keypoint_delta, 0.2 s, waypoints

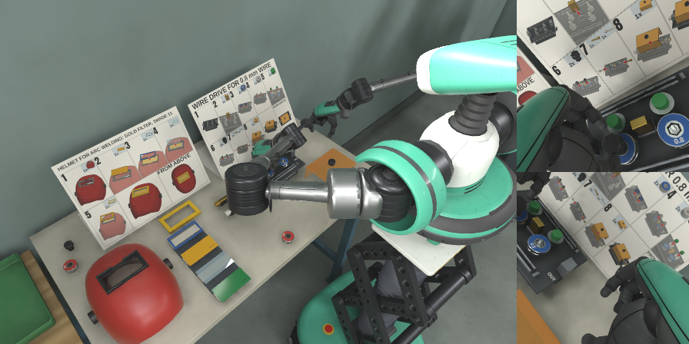R 220 879 1012, 0 100 0, -90 0 44, 32, tips 15 14 124, 15 79 125, 6 44 74, -10 40 66, -21 39 59. L 27 923 894, 0 100 0, 79 0 -61, 20, tips 14 -22 124, 15 -71 125, 6 -43 74, -10 -40 66, -21 -40 60. Base. Camera 1032, 0 73 68, 100 0 0

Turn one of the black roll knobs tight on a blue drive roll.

R500500500504500499496500503t500499500i500500500m500499499r500500500l501500499 L501500499503501521496501479t500500500i499501500m500500500r500500499l500500500 B500500500
